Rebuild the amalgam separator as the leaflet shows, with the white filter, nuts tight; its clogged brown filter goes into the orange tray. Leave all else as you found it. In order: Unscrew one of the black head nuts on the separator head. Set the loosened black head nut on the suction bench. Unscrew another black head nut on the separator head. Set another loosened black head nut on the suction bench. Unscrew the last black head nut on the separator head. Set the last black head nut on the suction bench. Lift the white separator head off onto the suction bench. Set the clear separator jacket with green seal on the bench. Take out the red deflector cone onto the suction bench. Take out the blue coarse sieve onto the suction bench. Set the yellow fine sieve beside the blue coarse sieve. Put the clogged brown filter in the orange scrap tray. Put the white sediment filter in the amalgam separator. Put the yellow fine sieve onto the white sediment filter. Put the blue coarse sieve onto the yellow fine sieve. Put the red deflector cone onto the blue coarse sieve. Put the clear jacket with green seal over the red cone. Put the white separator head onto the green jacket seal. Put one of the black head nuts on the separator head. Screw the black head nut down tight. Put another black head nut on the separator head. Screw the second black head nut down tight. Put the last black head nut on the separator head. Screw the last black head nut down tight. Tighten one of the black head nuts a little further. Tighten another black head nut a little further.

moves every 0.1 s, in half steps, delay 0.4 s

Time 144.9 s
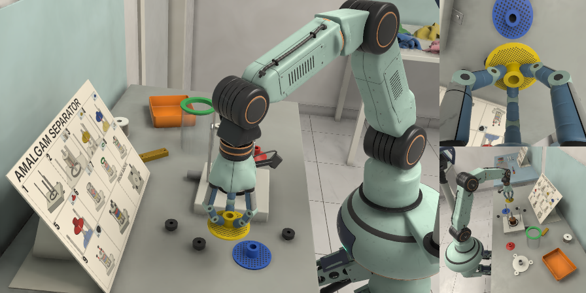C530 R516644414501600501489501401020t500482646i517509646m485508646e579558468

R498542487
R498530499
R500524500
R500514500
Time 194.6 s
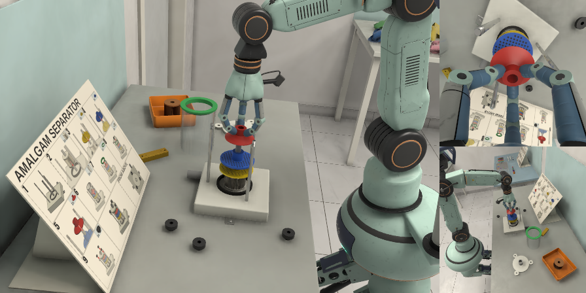C530 R522624476500600500490500401021t500480645i517509644m486508644e606544492

R500502500m519494489
hold
hold
R500514500
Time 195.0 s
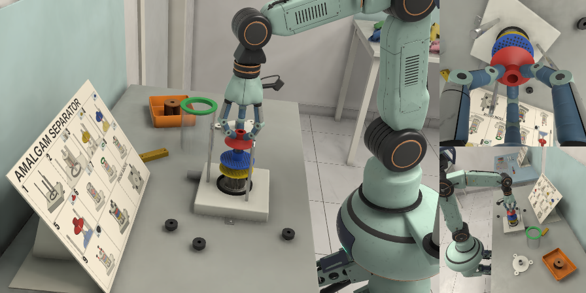C530 R522627476500600500490500401021t500480645i517509644m486508644e606544492

R500530500
R500530500
R500522500
R500512500
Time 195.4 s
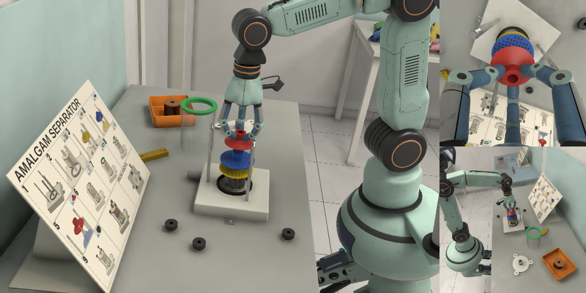C530 R522627476500600500490500400021t500480645i517509645m486509644e605544492

hold
hold
Rt500507497i489494495m510496496
Rt500500499i499500500m501500500
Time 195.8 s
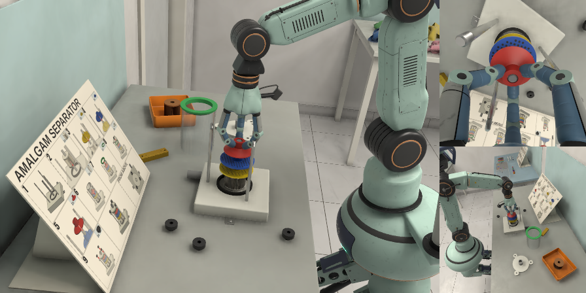C530 R522633476500600500490500400021t500480645i517509645m486509644e604544491

Rt500498500i502501500m498501500
R500496500t500496500i503502500m497502500
R500468500t500494500i505503500m493504500
R500434500t500496501i503502501m495503501
R498414506t500493501i507504501m491505501
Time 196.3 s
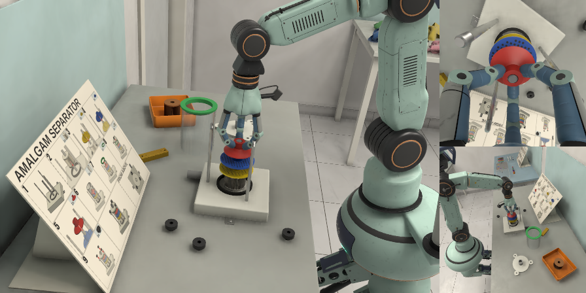C530 R522633476500600500490500401022t500480645i517510645m486509644e604544491

R491414516t500492502i508505501m491505502
R482446540t500486501i513508501m486508502
R474482562t500494501i506504501m493504501
R469500570t500485500i513508500m486508500
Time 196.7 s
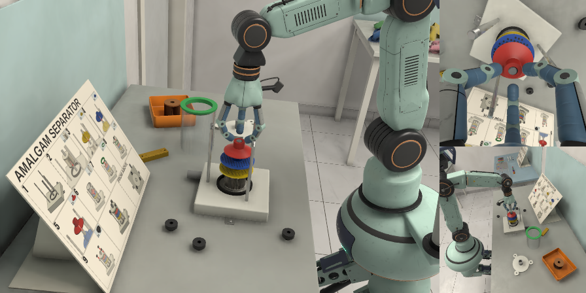C530 R522626476500600500490500401033t500474645i522512645m480512644e606544492

R467504572t500495500i505503500m495502500
R467506572t500485500i514508500m486508500
R467506572t500496500i504502500m495502500
R466506574t500485500i513507500m487508500
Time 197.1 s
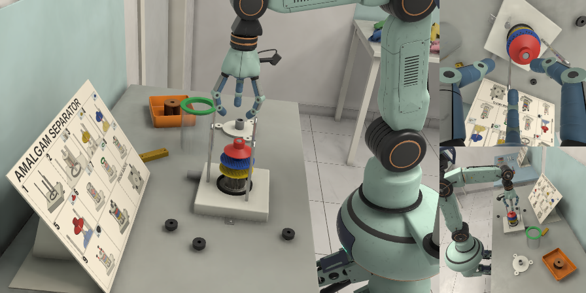C530 R519614484500600500490500400058t500463647i532518647m469519647e605544492

R466506574t500496500i504502500m496502500
R462514581t500485500i514508500m486508500
R460522587t500482500i517510500m483510500
R461528588t500482500
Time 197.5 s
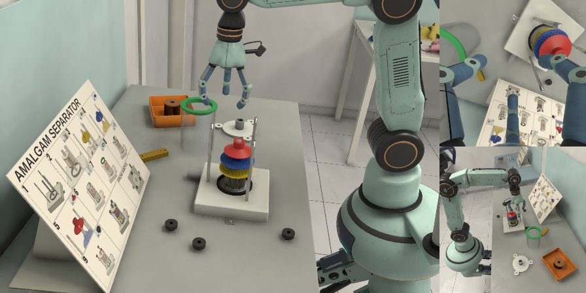C530 R511614500500600499490499400082t500451647i543525647m458525647e598546493

R463534587
R470536569i503502499
R478536550
R489522525
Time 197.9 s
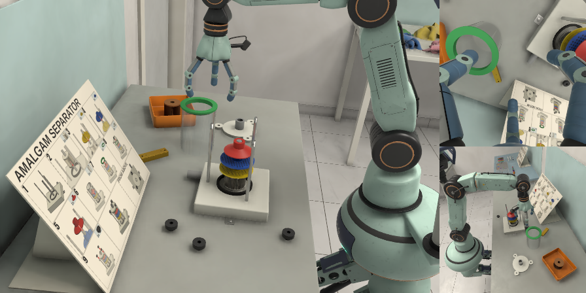C530 R503617517500600499490499400111t500436647i555531647m445532647e587550497

hold
hold
hold
R500538500
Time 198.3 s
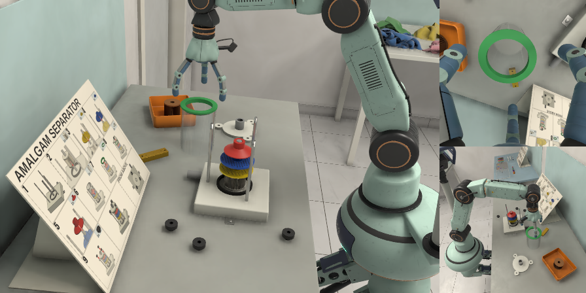C530 R496625533500600499490499400132t500426647i564537647m436537647e578555503

R502572501t500504500i497498500m503498500
R500572500t500508501i490494502m509495502
R500552500t500504500i497498500m503498500
R500526500t500509501i488493502m511493502
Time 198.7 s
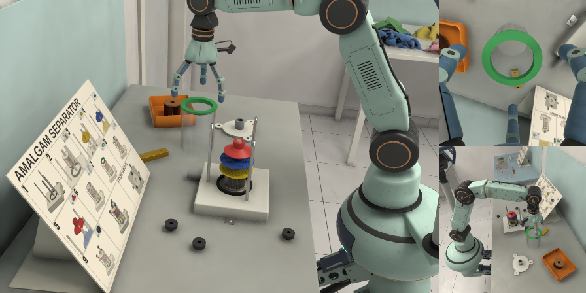C530 R496626534500600500490500400132t500425647i564537646m436537647e577556504

R500508500t500499499i503502499m498501499
Rt500506501i491495501m509495501
Rt500500499i499500499m499500498
Rt500503499i498499499
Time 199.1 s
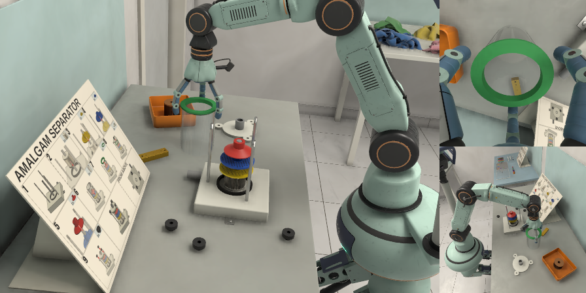C530 R496640534500600500490500401119t500431647i558533647m442534648e575557504

Rt500502499i499500499m500500499
Rt500504499i498499499m503499499
Rt500504500i497498500m504498500
Rt500505500i496498500m504498500
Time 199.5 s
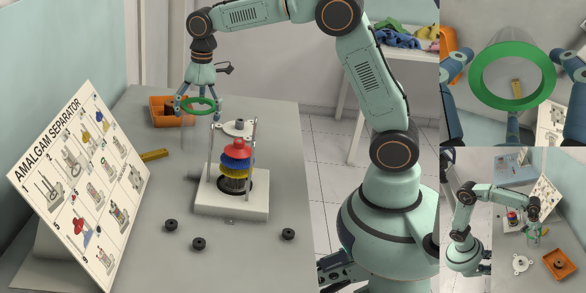C530 R496641534500600500490500400108t500436648i553530648m447531648e575557504

Ri496497500m504497500
Rt500498500i496498500m504498500
Ri496498500m504498500
Rt500500501i499499500m501500500
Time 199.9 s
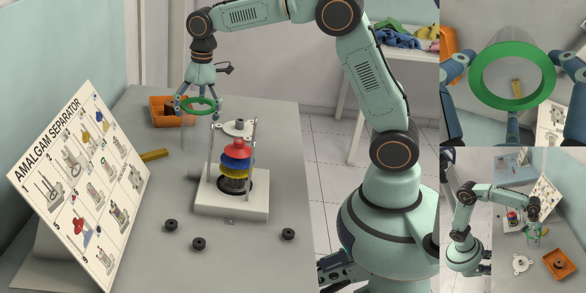C530 R496641534500600500490500401104t500439646i551530647m448530647e575557504

Rt500513500i486492499m514492499
Rt500525498i472484495m528484495
Rt500532495i462478489m538478489
hold
Rt500528496m537478490
hold
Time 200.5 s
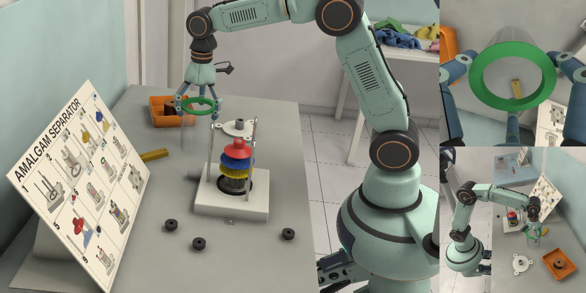C530 R496641534500600500490500401096t500442647i548528647m452528647e575557504

hold
R501464496
R505430488
R513412472
R520410459
R519412453
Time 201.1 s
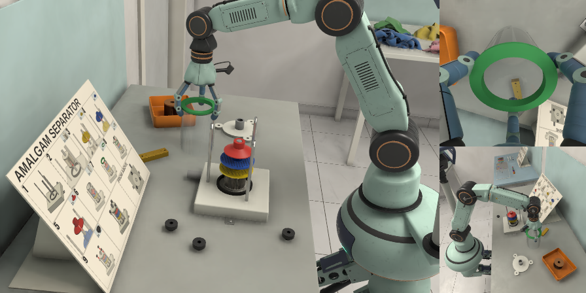C530 R496640534500600500490500401094t500444646i547528646m453528646e575557504

R520410452
R522410450
R523414451
R523414451
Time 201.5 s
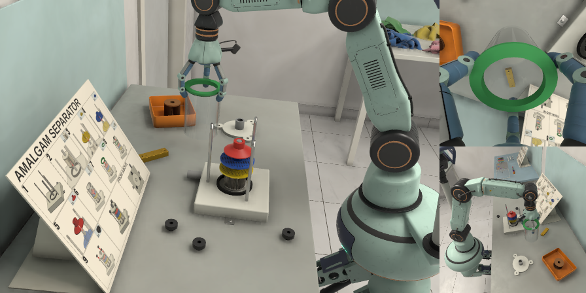C530 R499621527500600500490500401094t500444646i547528646m453528646e581553501

R523412449
R524416444
R526426438
R533448425
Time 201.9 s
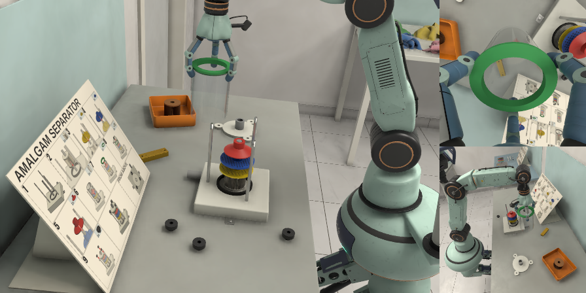C530 R504602516500600500490500401094t500444646i547528646m453528646e588550497

R537470413
R541484409
R541492409
R536506415
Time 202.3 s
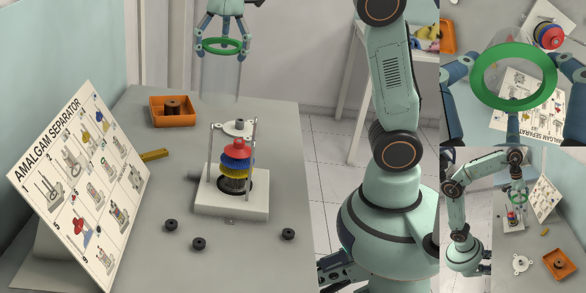C530 R510585503499600501490500401094t500444646i547528646m453528646e592548494

R531524427
R519560456i462478489
R506588484
R500586500
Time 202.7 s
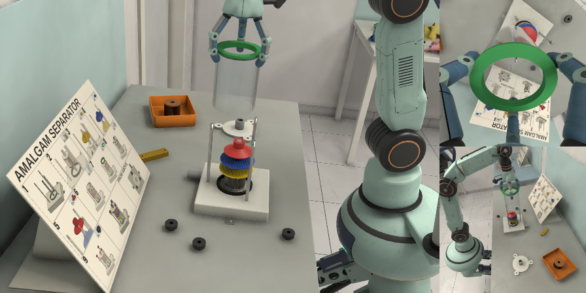C530 R519582484499600501490501401094t500444646i547528646m453528646e601545491

R499568502
R500538500i462479489m538479489
hold
hold
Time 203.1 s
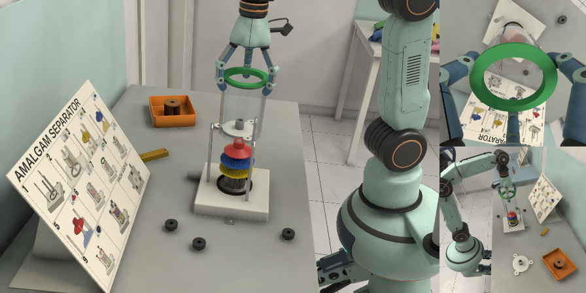C530 R522597476500600500490500400094t500444646i547528646m453528646e607544492

hold
hold
R503526500
R503556500
R502576501
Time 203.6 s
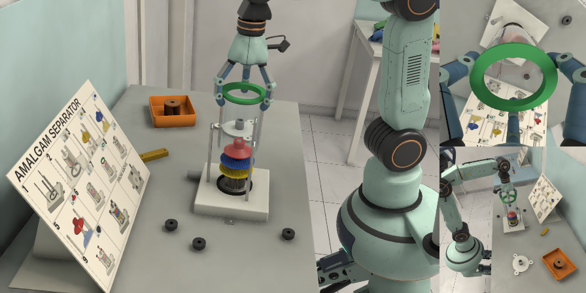C530 R522603476500600500490500401094t500444646i547528646m453529646e608543492

R502590501
R502584501
R500568500
R500538500
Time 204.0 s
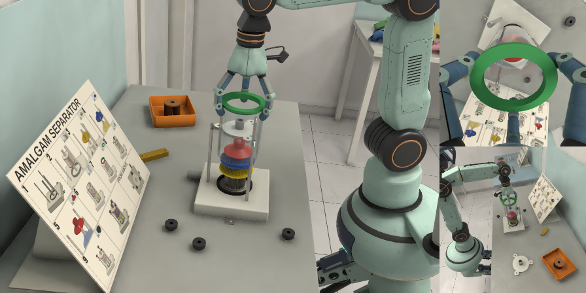C530 R523612476500600500490500400094t500444646i547528646m453529646e608543492

hold
R503498500
hold
hold
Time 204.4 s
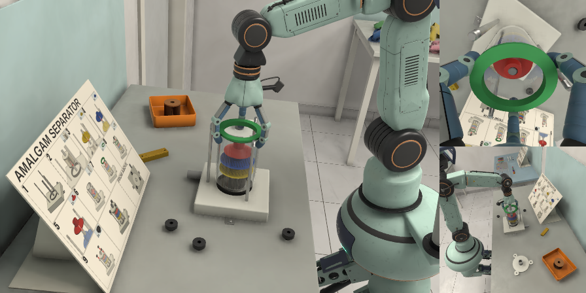C530 R523629476500600500490500400094t500444646i547528646m453529646e605544492

R498506499
R497512497
R497514500
R499514502i461480489
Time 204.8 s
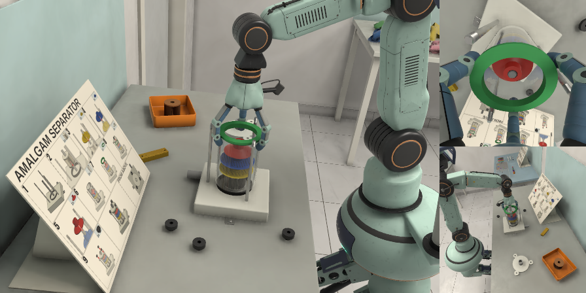C530 R523629476500600500490500400094t500444646i547528646m453529646e605544492

R500508500
hold
hold
R500504500t500521498i470484494m529483494
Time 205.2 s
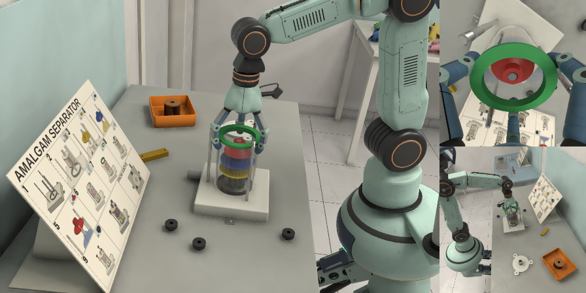C530 R522632476500600500490500400094t500444646i547528646m453529646e604544491

Rt500507500i489495500m510494500
R501502498t500499500i501500500m499501500
Rt500497500i503502500m498502500
Rt500495500i504502500m496503500
R500496500t500485500i515508500m486508500
R500462500t500482499i516508500m484508500
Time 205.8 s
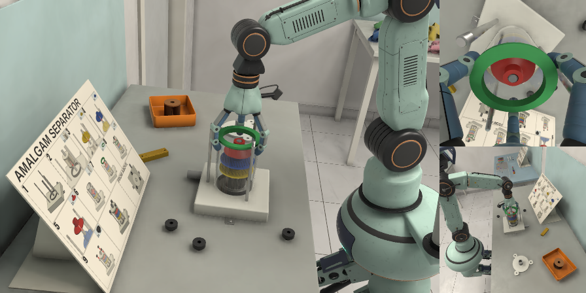C530 R522633476500600500490500400096t500443646i547529646m452529646e604544491

R500426500t500488500i512506500m488505500
R502410510t500496500
R503412527
R506450555t500501500
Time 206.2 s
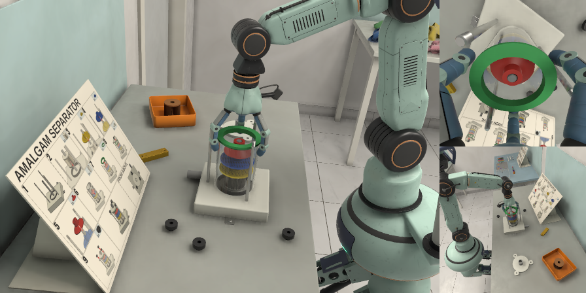C530 R522631476500600500490500400116t500433647i556533647m444534647e604544491

R506486582t500501500
R507504593
R507508593t500507500i495497500m505497500
R507508590t500512500i490494500m510494500
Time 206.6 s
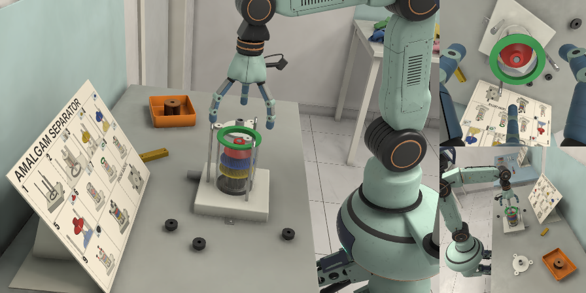C530 R523613480499600500490500400133t500425646i564537647m436537647e609543492

R507510593t500511500i490494500m510494500
R506522597t500508500i490494500m510494500
R506534597t500504500i490494500m510494500
R506548597t500504500i490494500m511494500
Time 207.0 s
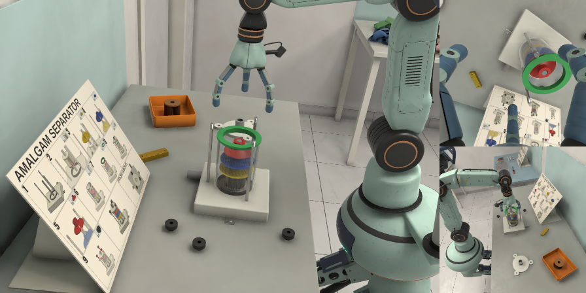C530 R525614500500600499490499400127t500429646i562536647m438536647e611543492

R506560595t500505500i490494500m510494500
R507564590t500507500i490494500m510494500
R507564590t500509500i490494500m510494500
R507564593t500509500i490494500m510494500
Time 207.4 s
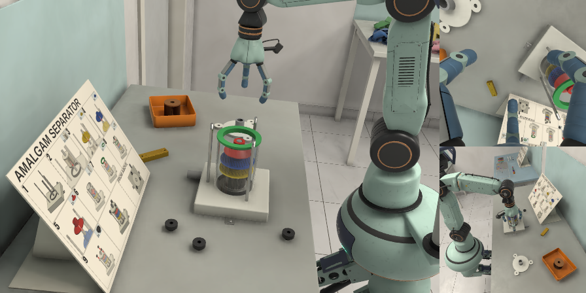C530 R526619521500600499490499400101t500439646i549529647m450529647e608543491

R508562592t500509500i490494500m510494500
R508564592t500511500i495497500m504498500
R508564592t500512500i496497500m504498500
R507562575t500511500i498499500
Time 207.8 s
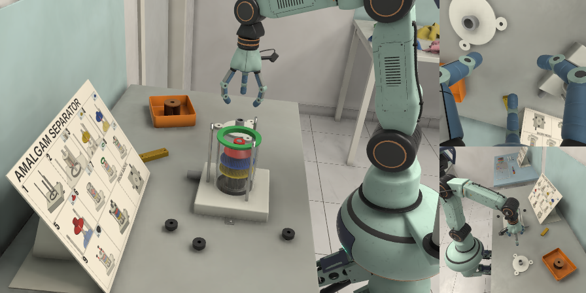C530 R527633541500600499490499400077t500448646i538522647m462522647e599545496

R504556554t500505499i489494497m511494497
R502536528t500504500i499500500m501499500
Rt500508498i490494497m510494497
Rt500502500i504502501m496502501
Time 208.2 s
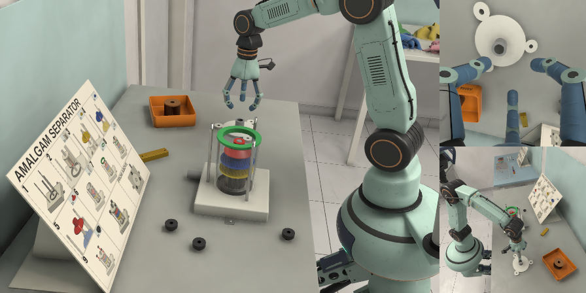C530 R529646560500600499490499401058t500461647i531518647m469518647e590550506

Rt500500501
R500506500
R499534502
R499562502t500501500i500500501m500501500
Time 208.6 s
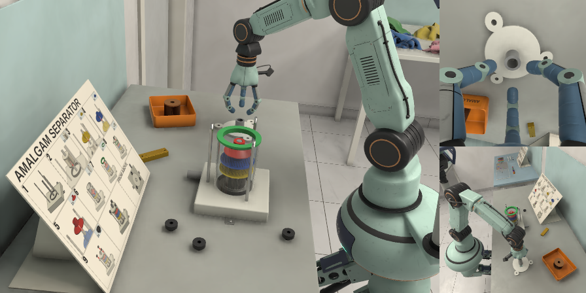C530 R530653566500600500490500400043t500468646i524514645m476514645e586552511

R499564502t500506498i492496498m507496498
R500548500t500503500i497498500m503498500
R500526500t500508498i491495497m508495498
Rt500499501i501500501m499501501
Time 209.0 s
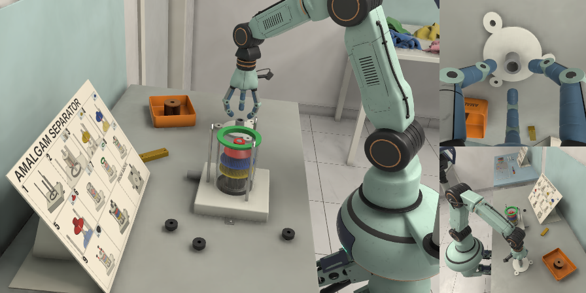C530 R530658566500600500490500400051t500466647i529516646m471517646e585553512

Rt500499501i502501501m499501501
Rt500503501i499499502m501499502
Ri497498501m503498501
Rt500506500i496498500
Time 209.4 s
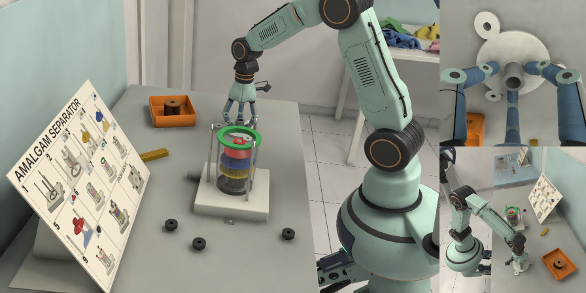C530 R529666566500600500490500400038t500472646i523513645m477513645e581556515

Rt500505500i495497500m505497500
Rt500505500i495497500m505497500
Rt500505500i495497500m505497500
Rt500501500i499500500m505497500
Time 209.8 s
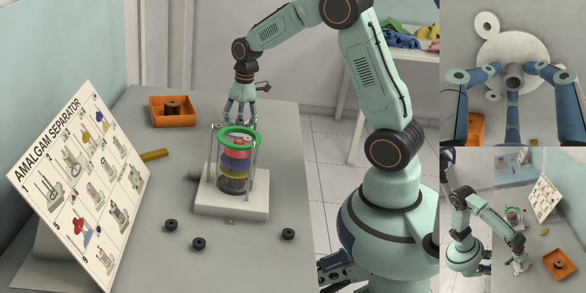C530 R529666566500600500490500400035t500475647i522512647m477513647e581556515

Rm505497500
Rt500506498i492496497m506497498
Rt500514494i482490491m514492492
Rt500518492i477487487m519489488
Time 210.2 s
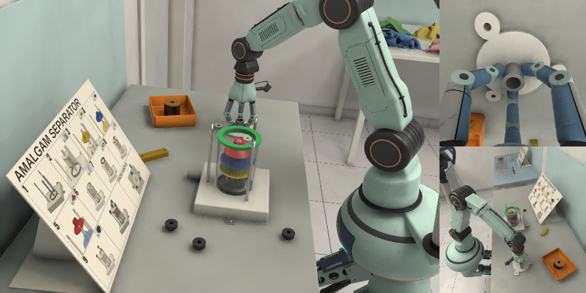C530 R529666566500600500490500400026t500479647i519511648m482510647e581556515

hold
Ri479487488m518490489
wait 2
R501462490
R498424475
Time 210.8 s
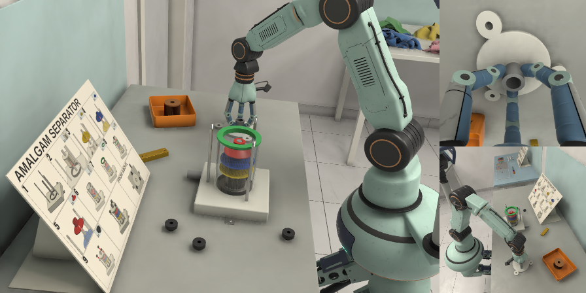C530 R529666566500600500490500400022t500481647i517511647m484508647e581556515

R496412452500498500500t500517491i477485486m521490487
R495418432t500519490i475483484m524489485
R493420423t500521489i473482481m526488483
R492420420498498499500
R492420420
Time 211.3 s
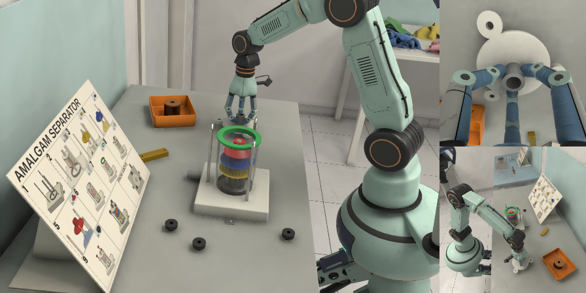C530 R529658563500600500490500401022t500481647i517511647m484508646e585553511

R492420420
R492420420
R492420420498498499500
R492422420
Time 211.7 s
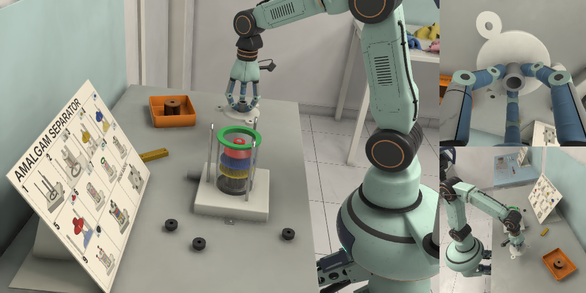C530 R528640547500600501491500400022t500481646i518510647m485509646e595547500

R492428414497498500500
R493450407497498500500
R492470398
R492486393498498499500
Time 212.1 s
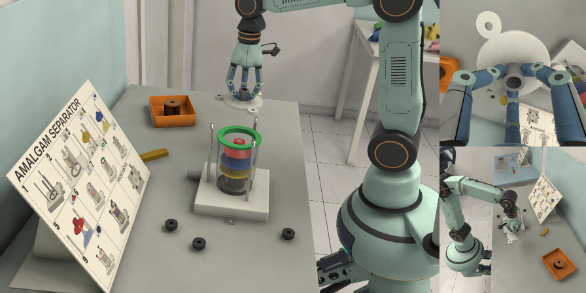C530 R527623530500600501492501400022t500481646i518510647m485509646e604544493

R490496389500496500500
R489500387
R489502390497498500500
R490510407
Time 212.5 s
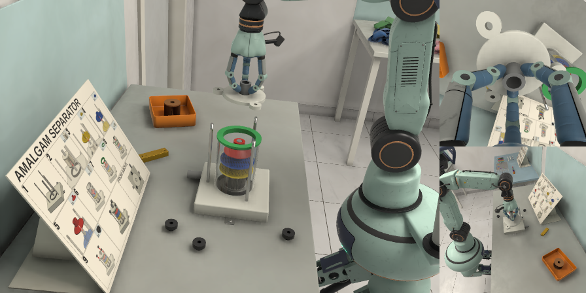C530 R525611510500600500493500400022t500481646i518510647m485508646e610543491

R493520431
R497516461
hold
R498500499
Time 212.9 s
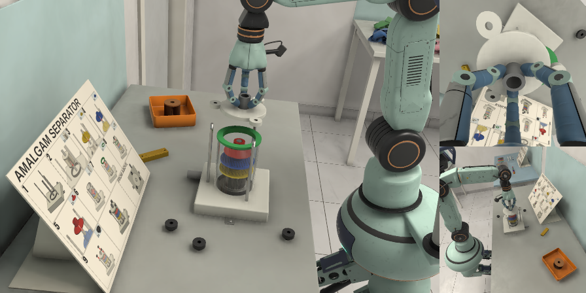C530 R523611485500600501495501400022t500481646i518510647m485508646e610543492

hold
hold
hold
R500502500500498500500
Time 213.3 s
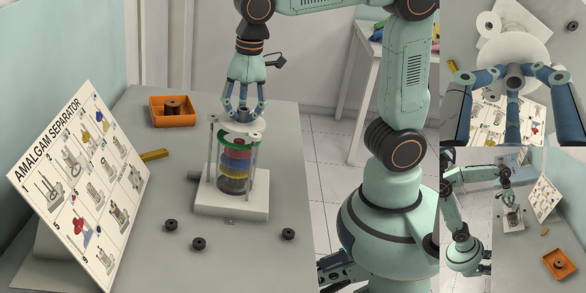C530 R523614476500600501495501400022t500481646i518510647m485508646e607543492

R502506501500496500500
R500508503500496500500
R499508502
R500508500t501521489m525489484
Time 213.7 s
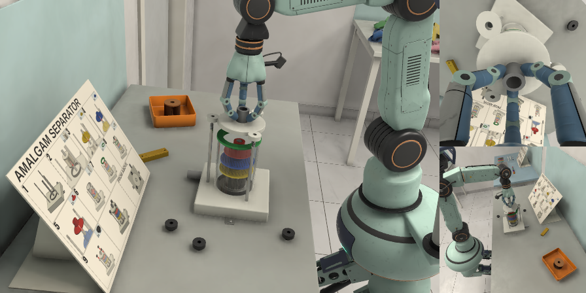C530 R522614476500600500496500400022t500481646i518510647m485508646e607544492

R501510498
R500510500
R500510500
R500508500
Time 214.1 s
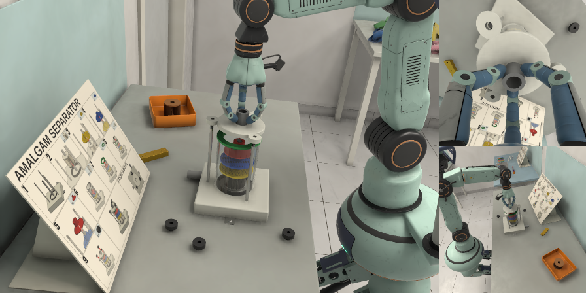C530 R522616476500600500498500400022t500481646i518510647m485508646e607544492

R500508500
R500510500
R500510500
R500508500
